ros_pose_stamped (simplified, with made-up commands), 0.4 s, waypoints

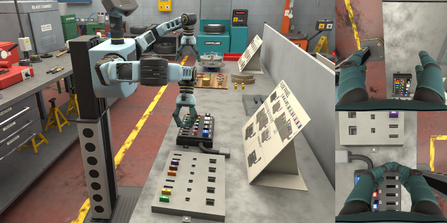R 376 -229 963, -4 -41 -91, -99 10 0, 0, tips 19 -3 131, 19 6 132, -19 25 131, -19 -25 131. L 381 309 1129, 0 0 -100, 99 -11 0, 112, tips 19 66 131, 19 -66 131, -19 -66 131, -19 66 131. Base. Camera 396 -1248 1473, -8 91 -40, 100 8 -1
right_pose: {position: {x: 0.3764, y: -0.2294, z: 0.9626}, orientation: {x: 0.654, y: -0.726, z: 0.143, w: 0.159}}
right_gripper: {position: 0.0000}
right_thumb: {thumb_x: 0.0186, thumb_y: -0.0031, thumb_z: 0.1308}
right_index: {index_x: 0.0186, index_y: 0.0059, index_z: 0.1319}
right_middle: {middle_x: -0.0186, middle_y: 0.0253, middle_z: 0.1308}
right_ring: {ring_x: -0.0186, ring_y: -0.0251, ring_z: 0.1310}
left_pose: {position: {x: 0.3812, y: 0.3092, z: 1.1286}, orientation: {x: -0.745, y: -0.667, z: 0.001, w: 0.002}}
left_gripper: {position: 0.1117}
left_thumb: {thumb_x: 0.0186, thumb_y: 0.0661, thumb_z: 0.1310}
left_index: {index_x: 0.0186, index_y: -0.0661, index_z: 0.1310}
left_middle: {middle_x: -0.0186, middle_y: -0.0661, middle_z: 0.1310}
left_ring: {ring_x: -0.0186, ring_y: 0.0661, ring_z: 0.1310}
base: {forward: 0.0000, left: 0.0000, turn_left: 0.000}

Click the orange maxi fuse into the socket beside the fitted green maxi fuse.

right_pose: {position: {x: 0.3518, y: -0.3946, z: 0.9552}, orientation: {x: 0.653, y: -0.726, z: 0.144, w: 0.164}}
right_thumb: {thumb_x: 0.0186, thumb_y: 0.0230, thumb_z: 0.1142}
right_index: {index_x: 0.0186, index_y: -0.0358, index_z: 0.0961}
right_middle: {middle_x: -0.0186, middle_y: 0.0251, middle_z: 0.1309}
right_ring: {ring_x: -0.0186, ring_y: -0.0252, ring_z: 0.1309}
left_pose: {position: {x: 0.3810, y: 0.3089, z: 1.1288}, orientation: {x: -0.745, y: -0.667, z: 0.001, w: 0.002}}
base: {forward: -0.0001, left: 0.0002, turn_left: 0.000}
